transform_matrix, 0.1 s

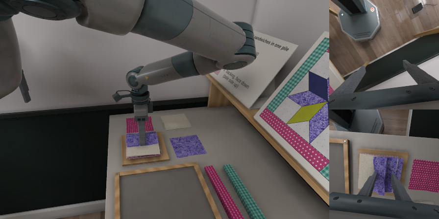R 459 -246 48, -3 -1 -100, 96 28 -3, 47. L 443 277 193, 0 0 -100, 0 100 0, 128. Base. Camera -222 -438 598, 85 13 -51, 15 -99 1
right matrix: -0.276 0.961 -0.029 0.459 0.961 0.275 -0.007 -0.246 0.001 -0.030 -1.000 0.048; gripper: 0.047
left matrix: -1.000 0.000 -0.001 0.443 0.000 1.000 -0.001 0.277 0.001 -0.001 -1.000 0.193; gripper: 0.128
base: 0.000 0.000 0.000

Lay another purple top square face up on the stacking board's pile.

right matrix: -0.276 0.961 -0.021 0.457 0.961 0.276 -0.006 -0.247 0.000 -0.022 -1.000 0.047; gripper: 0.050
left matrix: -1.000 0.000 0.000 0.443 0.000 1.000 0.000 0.276 0.000 0.000 -1.000 0.193
